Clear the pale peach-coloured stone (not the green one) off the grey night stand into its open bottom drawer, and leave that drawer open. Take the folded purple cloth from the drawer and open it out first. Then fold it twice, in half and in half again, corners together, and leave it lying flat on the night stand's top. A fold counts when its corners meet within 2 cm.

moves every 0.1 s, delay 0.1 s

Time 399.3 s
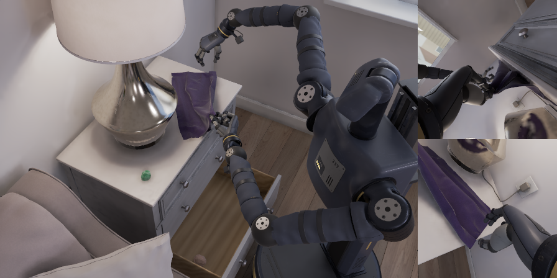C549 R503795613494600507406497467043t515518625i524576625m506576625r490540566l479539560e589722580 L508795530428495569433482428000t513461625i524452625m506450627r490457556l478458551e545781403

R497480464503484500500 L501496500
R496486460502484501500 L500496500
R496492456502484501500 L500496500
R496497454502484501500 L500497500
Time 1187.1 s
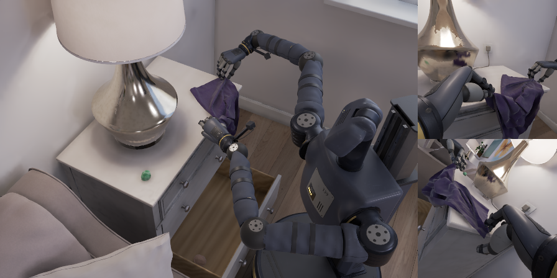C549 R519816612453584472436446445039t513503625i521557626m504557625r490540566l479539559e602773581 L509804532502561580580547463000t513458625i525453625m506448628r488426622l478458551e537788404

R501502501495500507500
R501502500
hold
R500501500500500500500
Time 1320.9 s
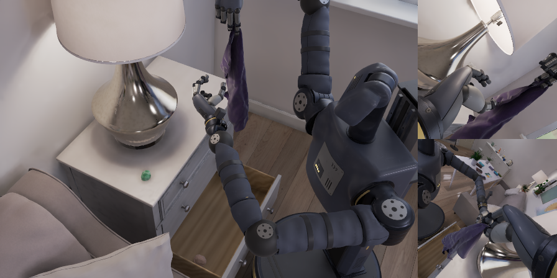C549 R521698530499600491484491402000t519550620i528557626m505540620r490542556l478542551e588693561 L507734508539490591592506461042t515482625i523425626m506424625r490460566l478461559e537752381

hold
hold
hold
hold
hold
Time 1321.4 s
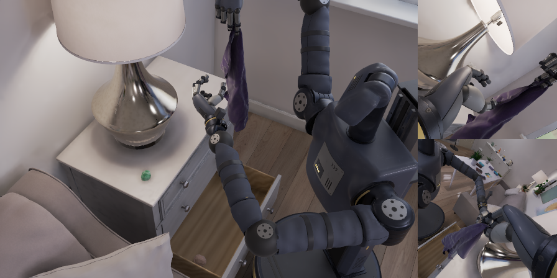C549 R521698530499600491484491402000t519550620i528557626m505540620r490542556l478542551e588693561 L507734508539490591592506461042t515482625i523425626m506424625r490460566l478461559e537752381

hold
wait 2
R501500499500499500500 L501502499
R501500499501498501500 L501506498
R502501499502496502500 L501511497
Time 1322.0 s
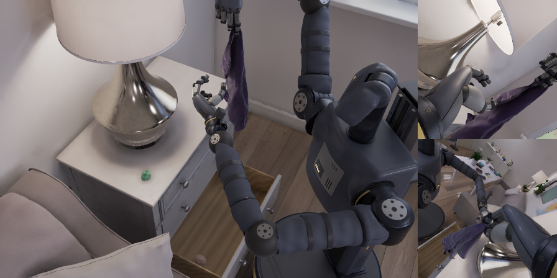C549 R521698530499600491485491402000t519550620i528557626m505540620r490542556l478542551e588693561 L507734508539490591592506461042t515482625i523425626m506424625r490460566l478461559e537752381

R503502498502495503500 L501515496499500501500
R503503497503493504500 L501519495
R504503497504492505500 L501523495499500500500
R504503497504492505500 L501526496499500500500
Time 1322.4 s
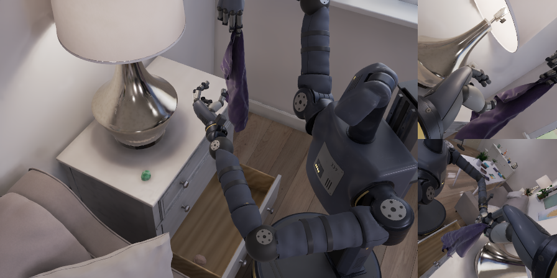C549 R522699529495600495493494400000t519551620i528557626m505540620r490542556l478542551e588694562 L507740506539491591592507461042t515482625i523425626m506424625r490460566l478461559e538757379

R505504497504491505500 L501526497499500501500
R505504497503491506500 L501526499498501501500
R504504497503491506500 L500526500498502501500
R504504497503490507500 L499526502499502501500
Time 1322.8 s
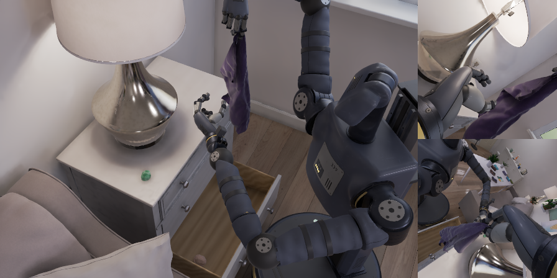C549 R523701528486599499507500400000t519551620i528557626m505540620r490542556l478542551e589695563 L508752505540493591592507460042t515482625i523425626m506424625r490460566l478461559e539764378

R505503497502490507500 L499526503499503500500
R505503497502490507500 L499525504499503500500
R505504497502491507500 L499524506499502501500
R504503497502492506500 L499521506499502501500
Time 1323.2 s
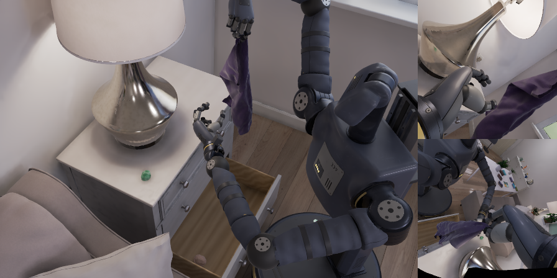C549 R525703527476597500521505402000t519551620i528557626m505540620r490542556l478542551e590697565 L507764506544495590590507457042t515482625i523425626m506424625r490460566l478461559e539768380

R503503498501494505500 L499517505
R502502499501496503500 L500512503499501500500
R501501499501497502500 L500507503
L500502501
